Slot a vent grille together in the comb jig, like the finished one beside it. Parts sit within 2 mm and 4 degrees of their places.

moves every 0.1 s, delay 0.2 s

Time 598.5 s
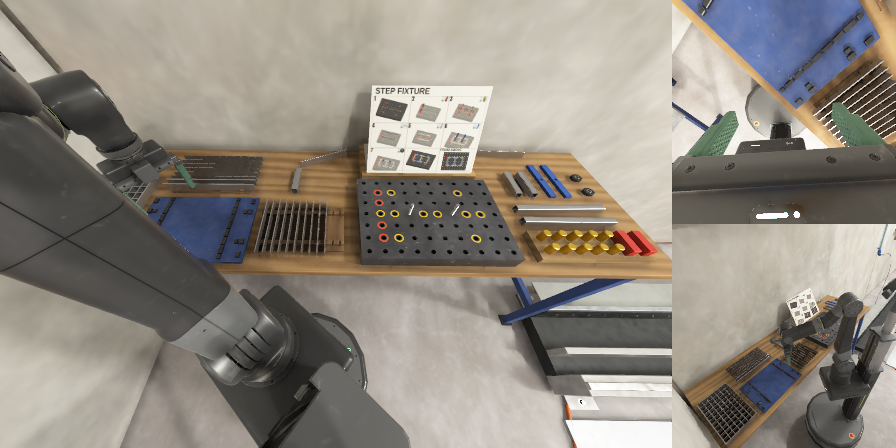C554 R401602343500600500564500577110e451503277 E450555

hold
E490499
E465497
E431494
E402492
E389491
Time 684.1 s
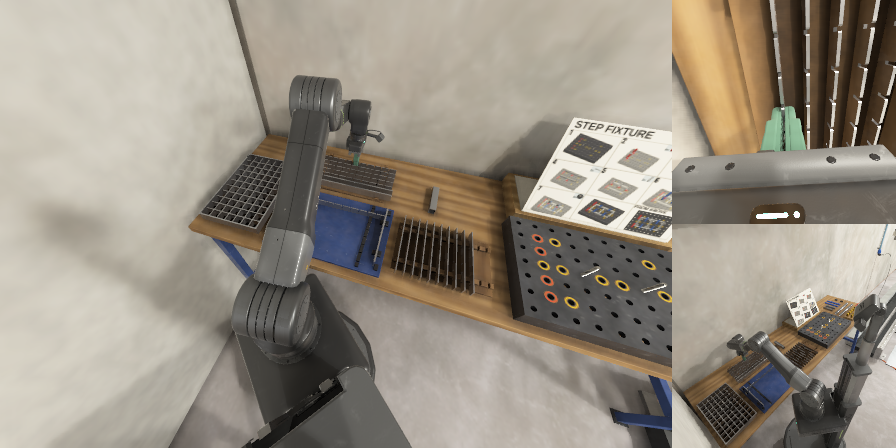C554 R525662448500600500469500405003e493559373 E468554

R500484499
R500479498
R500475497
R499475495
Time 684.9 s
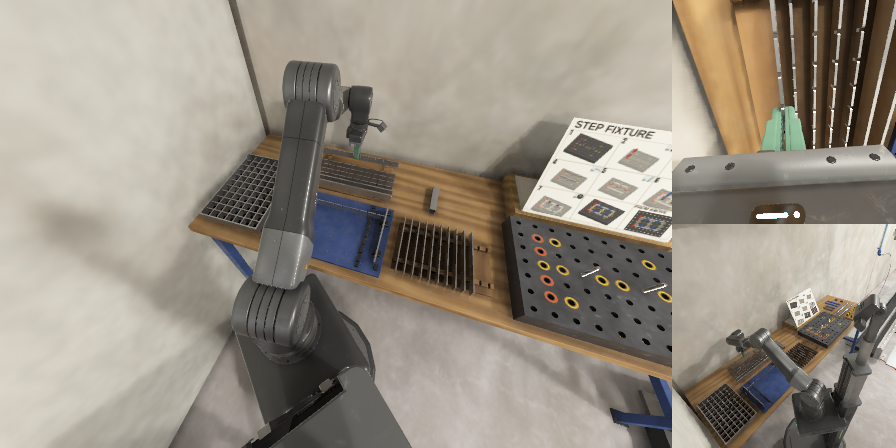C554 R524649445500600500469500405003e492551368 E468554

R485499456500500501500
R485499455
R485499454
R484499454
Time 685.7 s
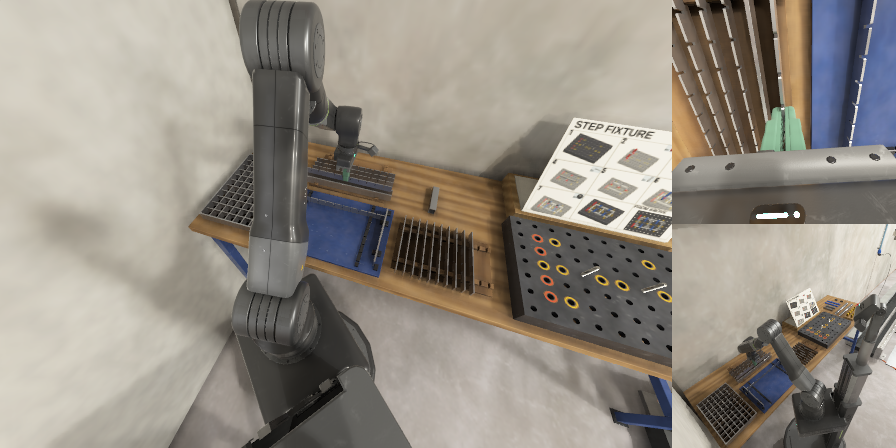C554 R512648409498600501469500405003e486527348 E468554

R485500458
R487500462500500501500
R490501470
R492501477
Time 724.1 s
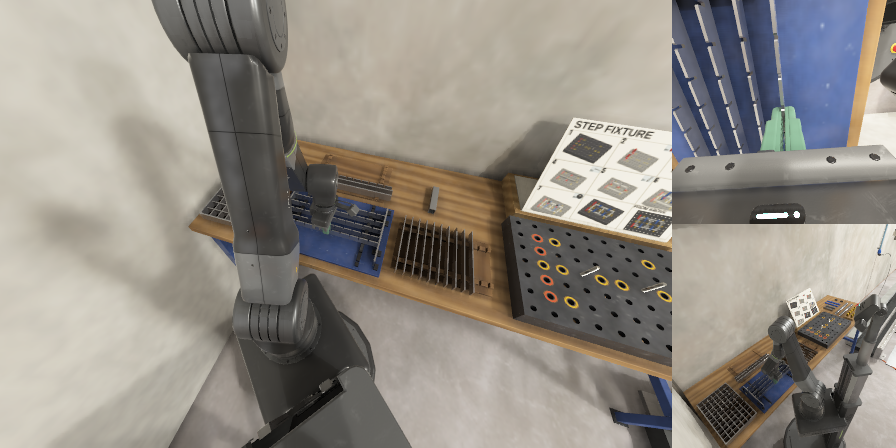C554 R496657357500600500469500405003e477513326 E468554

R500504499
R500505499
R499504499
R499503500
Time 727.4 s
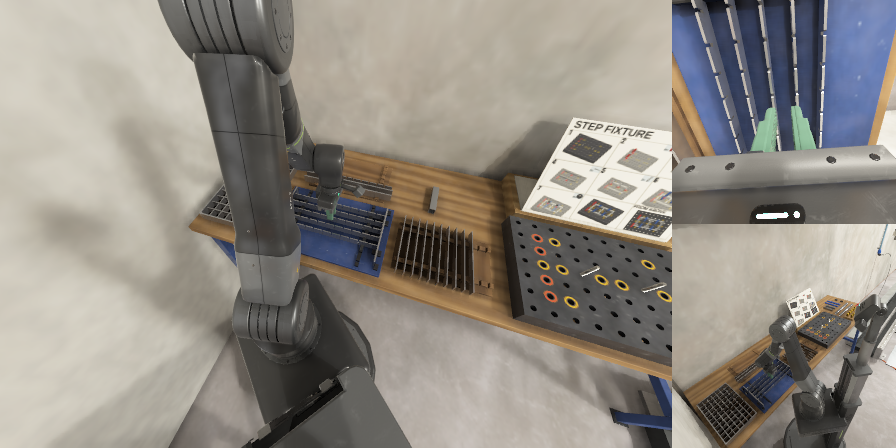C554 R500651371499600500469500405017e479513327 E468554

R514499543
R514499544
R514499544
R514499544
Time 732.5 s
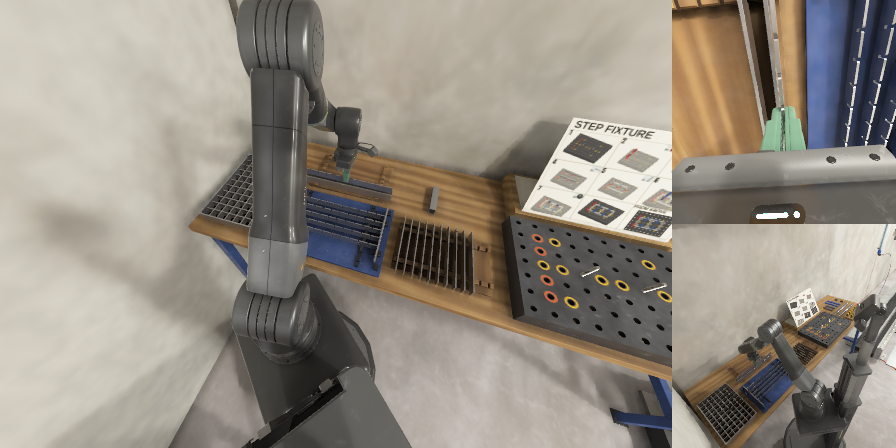C554 R512648407500600500469500405003e485525345 E468554

R485499456
R485499455
R485498455500500501500
R484498455
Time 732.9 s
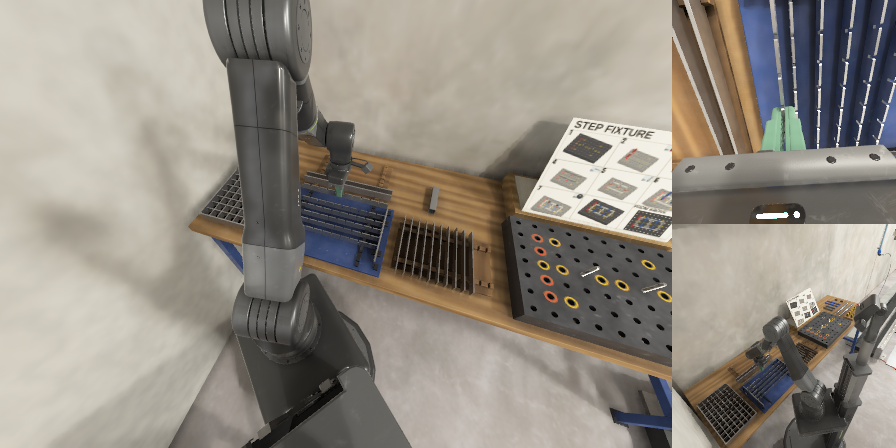C554 R507648391499600501469500405003e482518335 E468554

R484498455
R484499456
R486499460
R488500466500500501500
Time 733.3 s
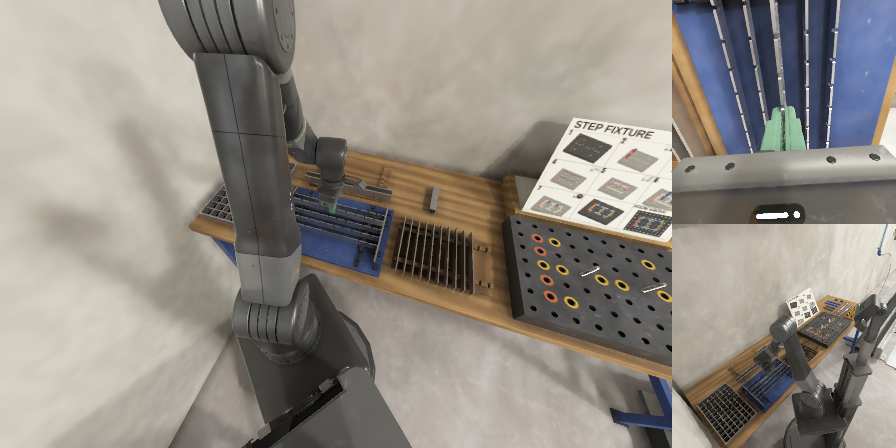C554 R499648370498600501469500405003e479512323 E468554

R490501473
R492502479
R494503485
R496504489
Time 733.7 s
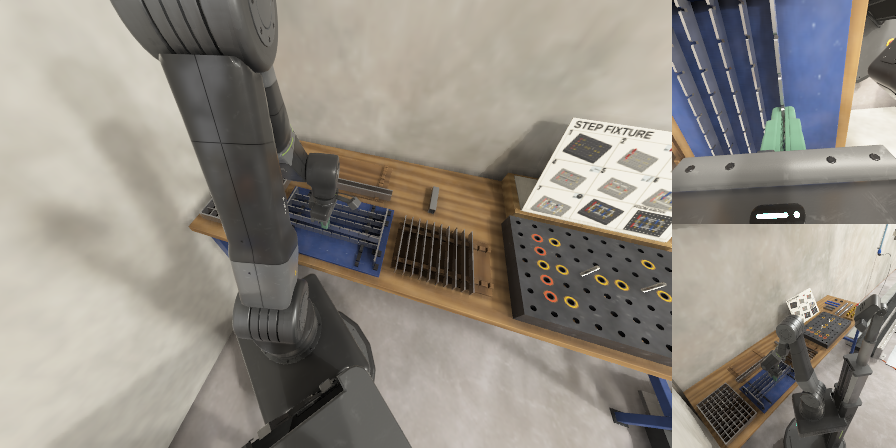C554 R494648355497600501469500405003e476508315 E468554

R497504492
R498504494
R499502496
hold
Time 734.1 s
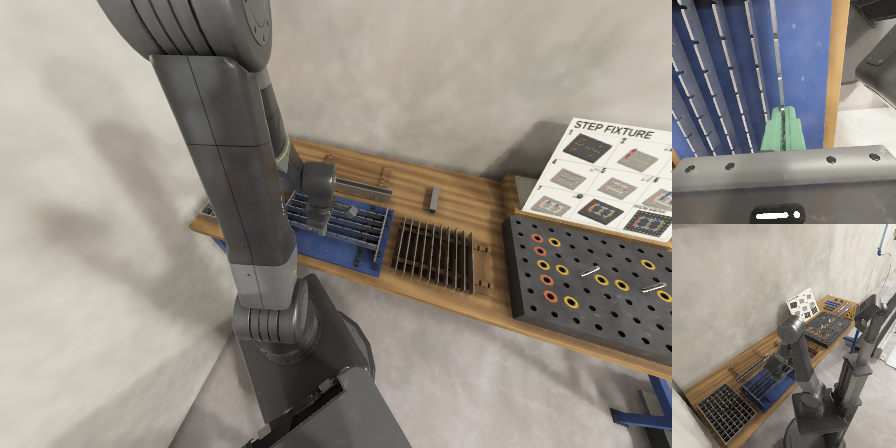C554 R493650350497600501469500405003e476508313 E468554

hold
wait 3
R500501500
hold
R499500500
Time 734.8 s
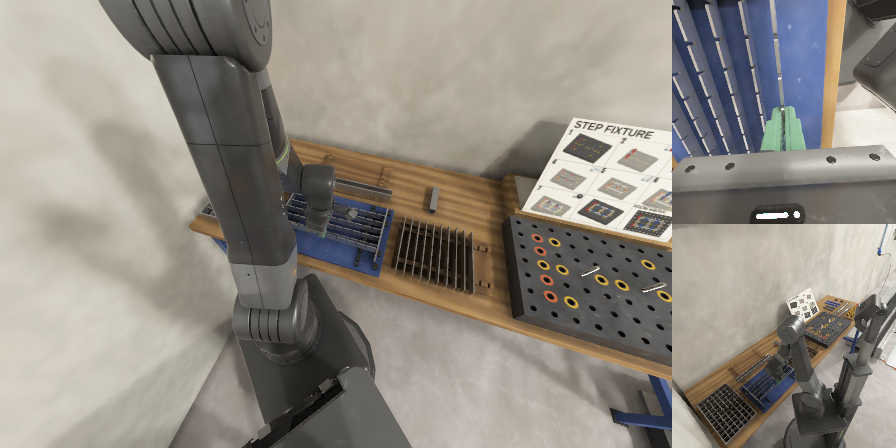C554 R492650349497600501469500405003e476508314 E468554

hold
hold
R500501499
R501503499500500499500
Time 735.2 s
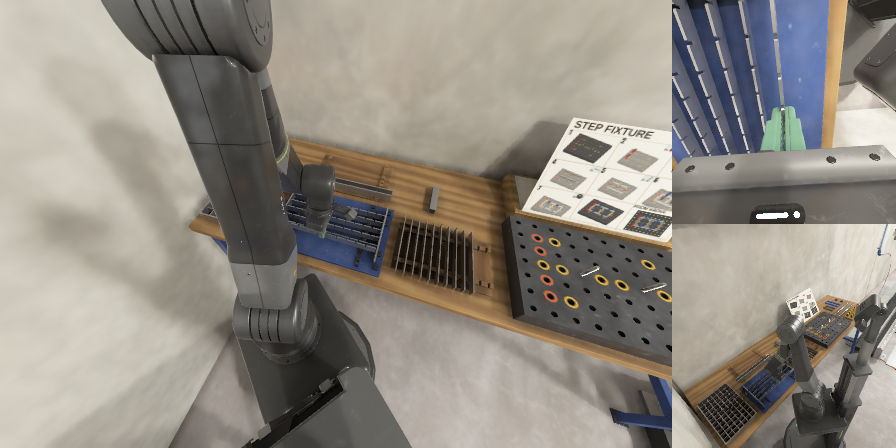C554 R492651349497600501469500405003e476508314 E468554

R501504499
R501503499500500499500
R502502499
hold
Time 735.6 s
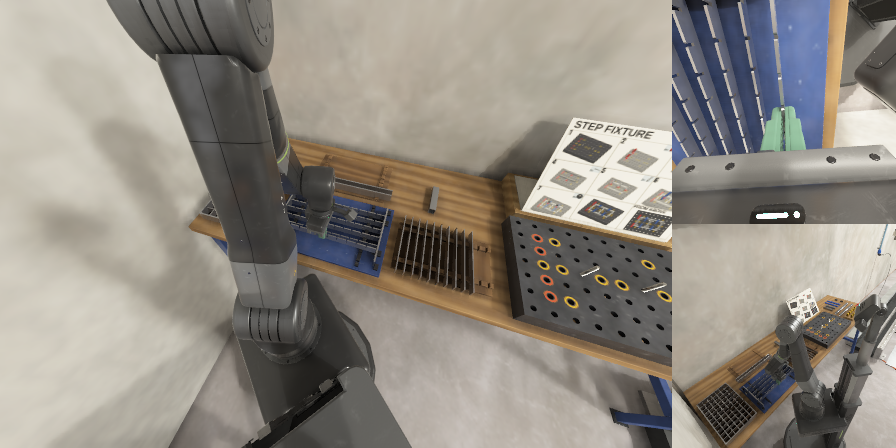C554 R493652349498600501469500405003e476509316 E468554

R501502499500500499500
R500504499
R499505499500500499500
R500504500500500499500
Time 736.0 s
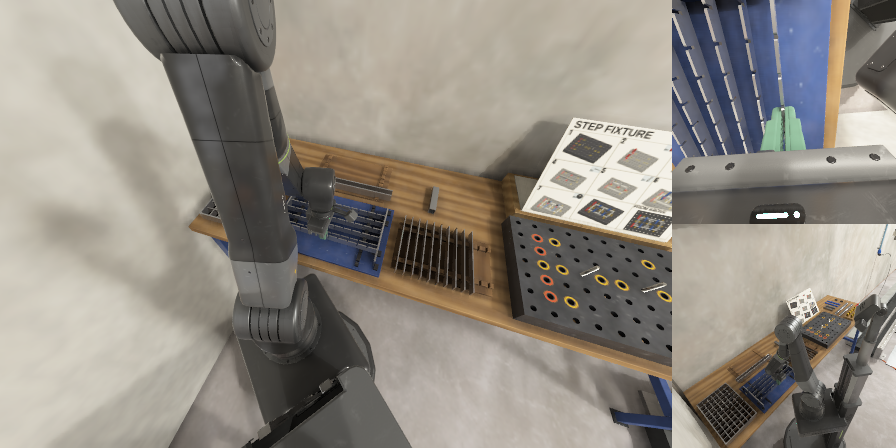C554 R493653349499600501469500405003e476509317 E468554

R500505500
R499506499
R499506499
R499505500
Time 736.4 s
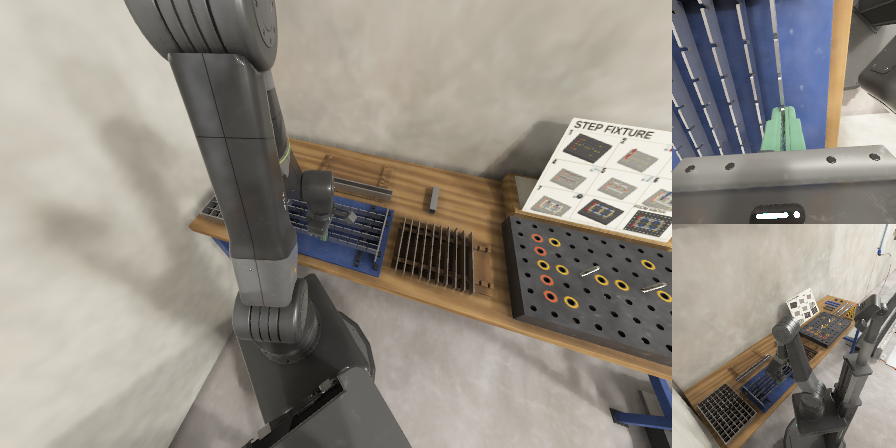C554 R494655349500600500469500405003e476510320 E468554

R500505500
R500505499
R500504499
R499504499
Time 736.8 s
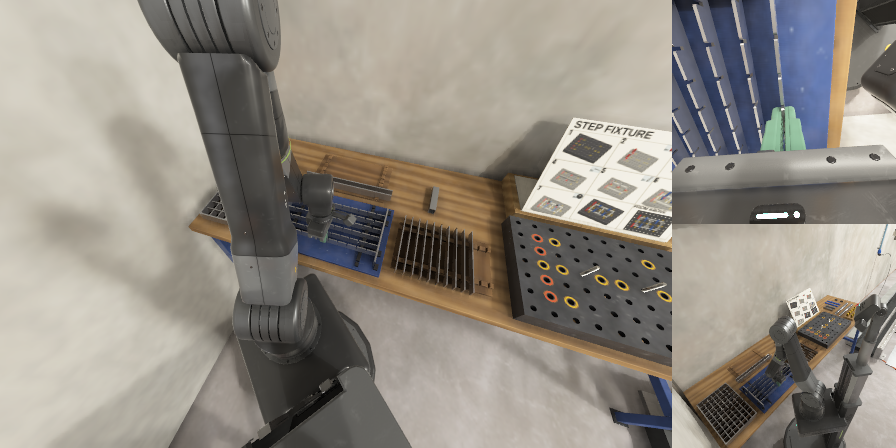C554 R493658349500600500469500405003e476512324 E468554

R500504499
R500504499
hold
hold
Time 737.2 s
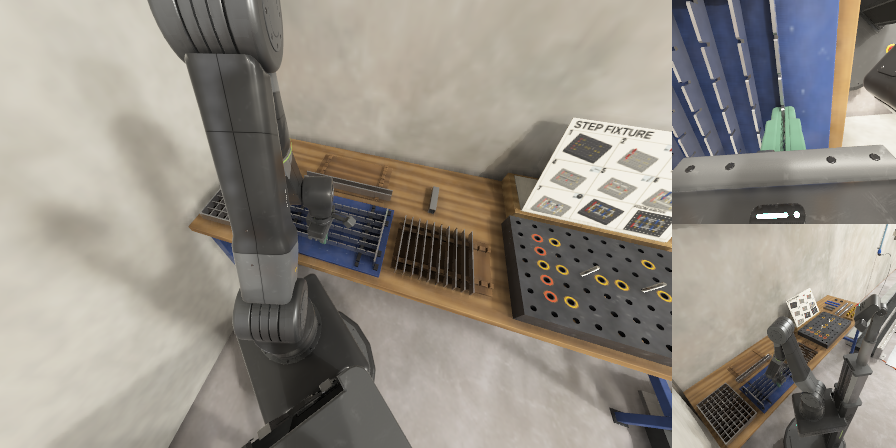C554 R493660349500600500469500405003e476513327 E468554

hold
R500499499500500499514
R500500499500500499513
hold
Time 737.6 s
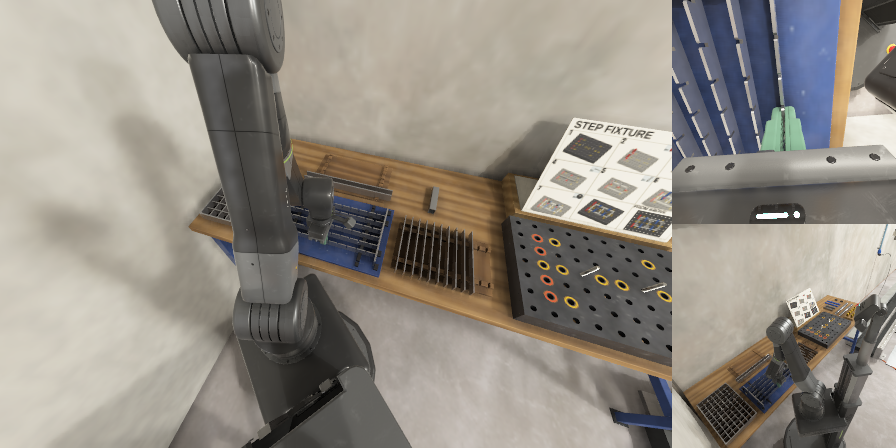C554 R493661349500600501469501405003e476513328 E468554

hold
hold
hold
hold
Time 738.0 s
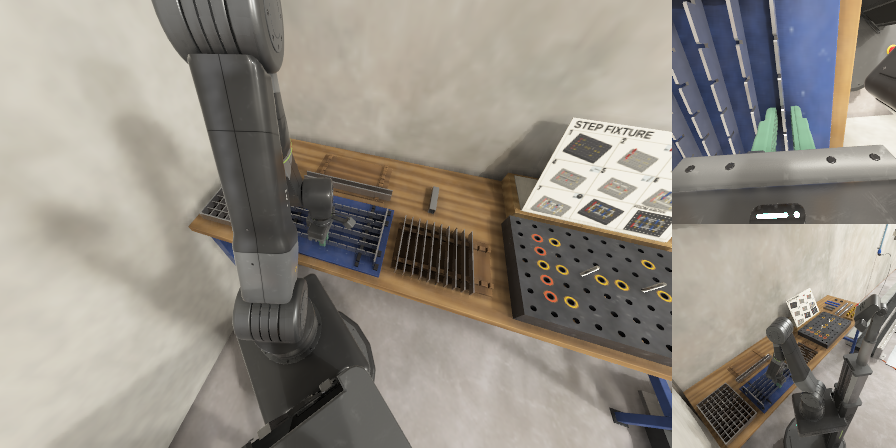C554 R493661349501600501469501405016e476513328 E468554

hold
R499496500
R499491500
R500484499
R501480499500499500500
R505480499500496500500
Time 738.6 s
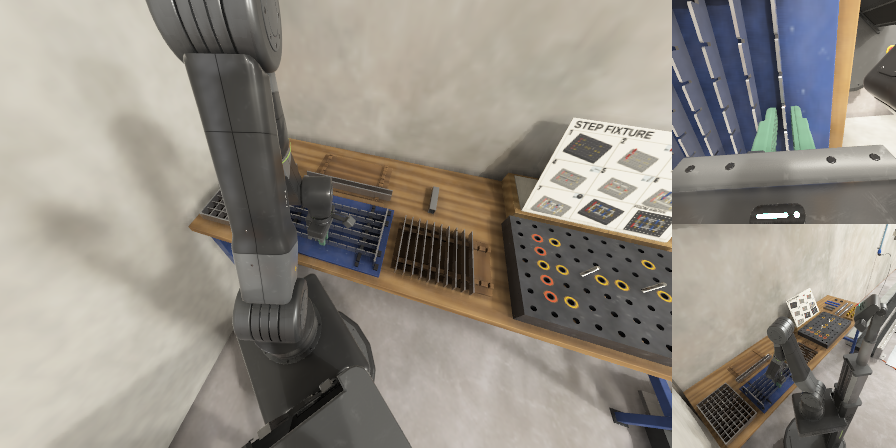C554 R493659349501600500469501405016e475512325 E468554

R510485500500493500500
R516492500500490500500
R519497500500487500500
R522499499499484500500
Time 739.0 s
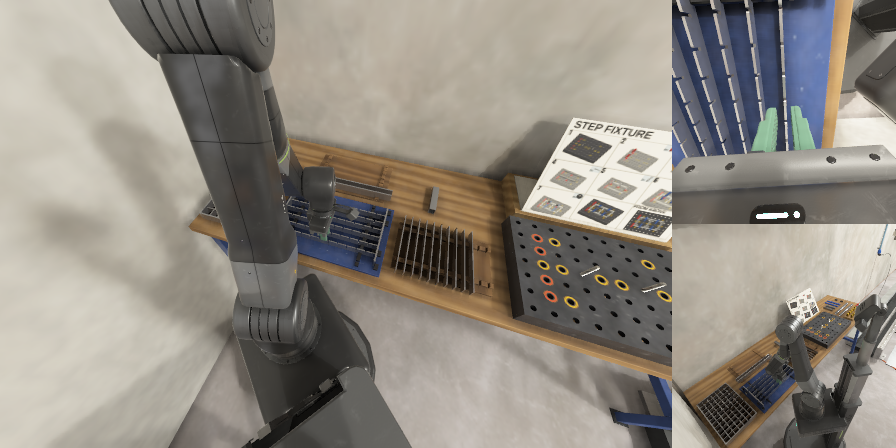C554 R495651349501600501474501403016e476508315 E468554

R523500499499483500500
R524501500500483500500
R524501500500483499500
R524500499500483499500
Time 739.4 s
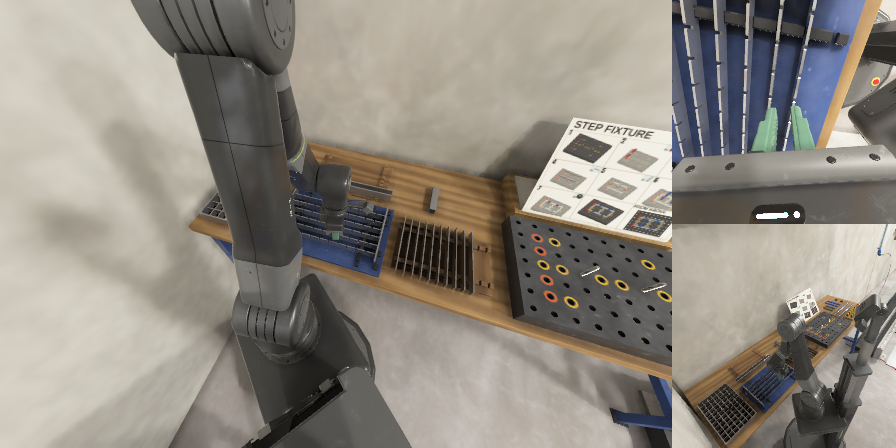C554 R505650349500600500496500400016e481509316 E468554

R523499499500483500500
R523499499500483500500
R524500499500483499500
R524500499500483499500
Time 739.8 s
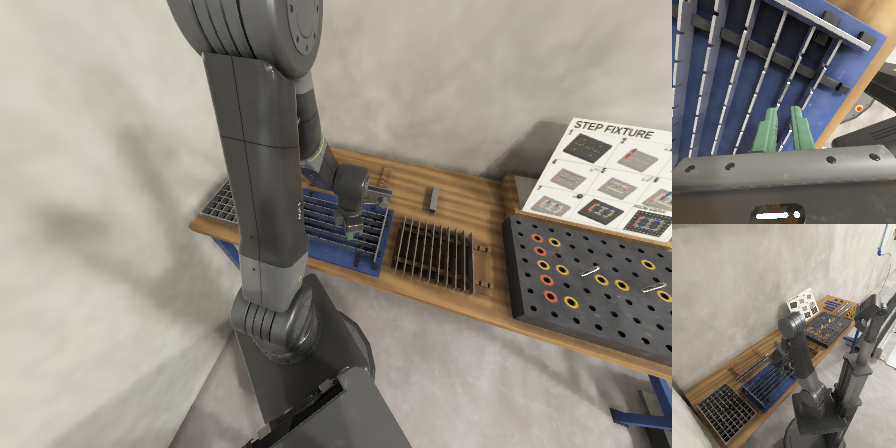C554 R515651349500600500522500402016e486510317 E468554

R523500500500484500500
R523499500500484500500
R524499499500483499500
R524499499500483499500
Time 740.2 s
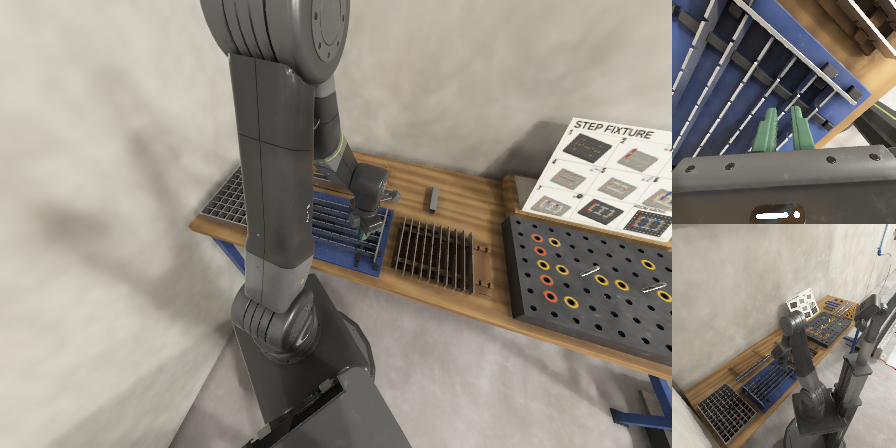C554 R525651349500600500545500411016e492511318 E468554

R523500499500483500500
R523499500500483500500
R523499500499483499500
R523500500500483499500
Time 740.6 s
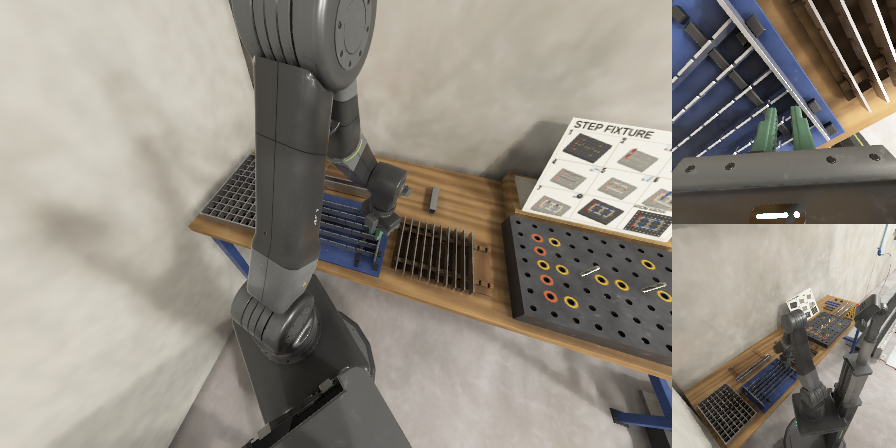C554 R536651349500600501566501425016e498513319 E468554

R523500500500483499500
R523500499500484500500
R523500499500484500500
R521500499500486499500
